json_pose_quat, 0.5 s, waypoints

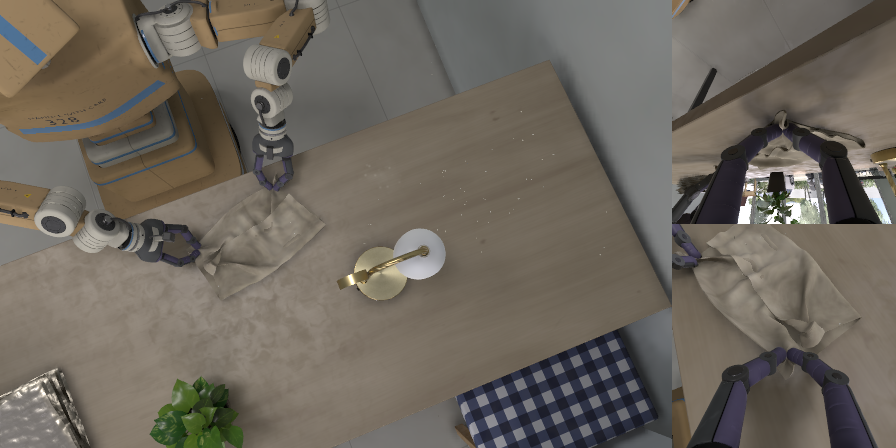R 523 130 787, 25 53 -81, 91 -42 0, 0, tips 0 -5 147, 0 11 147. L 444 351 767, 52 -28 -81, 48 88 1, 0, tips 0 7 147, 0 -9 147. Camera 772 382 1937, -16 6 -99, 37 93 0
{"right": {"position": [0.523, 0.130, 0.787], "rotation": [0.164, -0.802, -0.511, -0.262], "gripper": 0.000, "thumb": [0.000, -0.005, 0.147], "index": [0.000, 0.011, 0.147]}, "left": {"position": [0.444, 0.351, 0.767], "rotation": [0.302, 0.238, 0.920, -0.074], "gripper": 0.000, "thumb": [0.000, 0.007, 0.147], "index": [0.000, -0.009, 0.147]}}

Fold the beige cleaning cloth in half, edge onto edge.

{"right": {"thumb": [0.000, 0.000, 0.145], "index": [0.000, 0.003, 0.144]}, "left": {"position": [0.445, 0.348, 0.764], "rotation": [0.300, 0.238, 0.921, -0.076], "thumb": [0.000, -0.010, 0.139], "index": [0.000, 0.014, 0.136]}}
